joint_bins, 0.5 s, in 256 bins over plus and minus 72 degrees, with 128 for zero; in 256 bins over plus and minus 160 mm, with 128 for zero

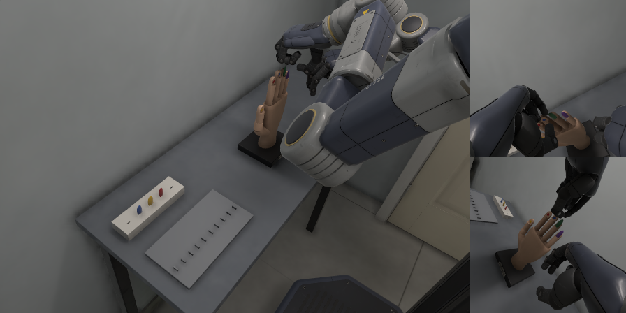R joints 11 -18 10 109 50 -64 -67, 386 -186 167, 24 14 -96, 78 56 28, 30, tips 15 24 124, 24 69 125, 6 69 125, -10 40 66, -21 39 59. L joints -11 35 -61 91 -13 -94 75, 441 -95 250, 15 -5 -99, -99 -10 -14, 7, tips 18 -31 106, 18 -63 108, 7 -44 73, -10 -40 64, -22 -40 59. Torso joints 745. Base. Camera 153 576 650, 38 -61 -69, -80 -59 9

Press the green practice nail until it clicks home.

128 128 128 128 128 128 128 80 128 128 128 128 128 128 128 128 128 128 128 128 128 128 128 127 128 129 126 129 129 129 20 128 128 128 128 128 128 128 128 129 128 128 129 128 128 128 128 128 128 128
